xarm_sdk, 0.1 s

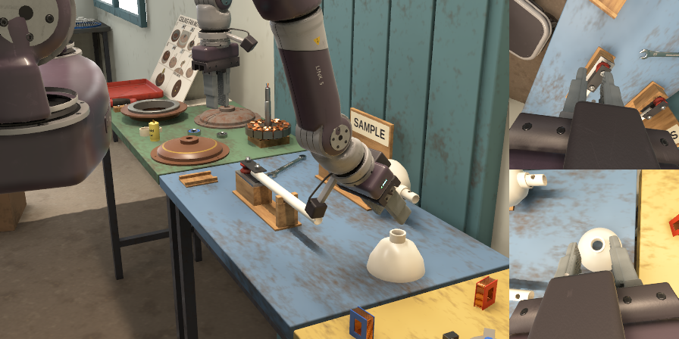R 592 8 938, 64 24 -73, 35 -94 0, 40. L 400 451 1034, 0 0 -100, 87 50 -1, 21. Camera 125 -855 1368, 25 90 -35, 96 -27 -2
right.set_servo_cartesian([591.5, 7.8, 937.9, 179.9, -42.8, 20.4])
right.set_gripper_position(362)
left.set_servo_cartesian([399.6, 450.5, 1033.8, -179.7, 0.1, 120.0])
left.set_gripper_position(190)

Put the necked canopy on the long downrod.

right.set_servo_cartesian([600.7, 10.3, 925.8, 179.9, -42.9, 20.4])
left.set_servo_cartesian([399.5, 450.3, 1033.9, -179.7, 0.0, 119.9])
